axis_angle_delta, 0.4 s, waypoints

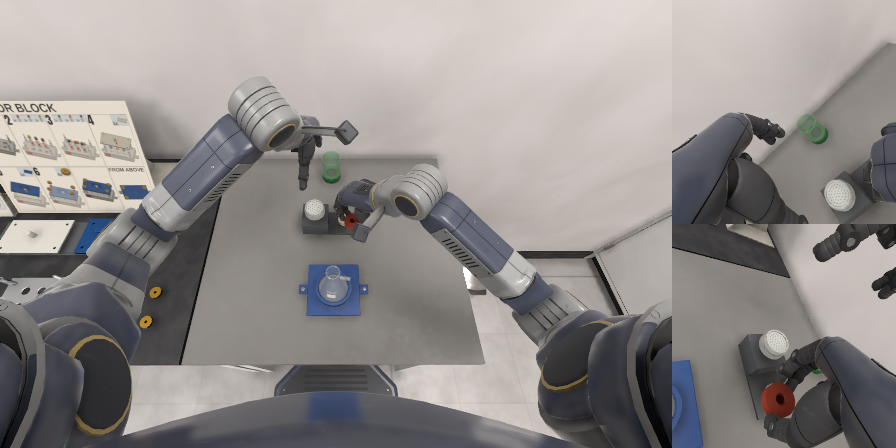R 435 -37 139, 1 0 -100, 71 71 1, 30, tips 15 23 124, 24 68 126, 6 67 125, -10 43 56, -22 42 51. L 505 55 257, 0 0 -100, -99 17 0, 96, tips 15 12 123, 23 -106 124, 6 -106 125, -10 -40 66, -21 -39 59. Base. Head 0 60. Camera 101 0 704, 50 0 -87, 0 -100 0

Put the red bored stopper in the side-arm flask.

right position: -8.6 3.1 2.3; rotation: -0.30 0.86 0.41 0.5; gripper: 1.5; thumb: 0.1 1.1 -0.2; index: -0.1 -0.6 -0.1; middle: 0.0 -0.5 -0.2; ring: 0.0 0.0 0.0; little: 0.1 -0.1 0.0
left position: 0.0 0.0 0.0; rotation: 0.85 -0.46 0.28 0.1; thumb: 0.0 0.0 0.0; index: 0.0 0.0 0.0; middle: 0.0 0.0 0.0; ring: 0.0 0.0 0.0; little: 0.0 0.0 0.0
base: 0.0 0.0 0.0
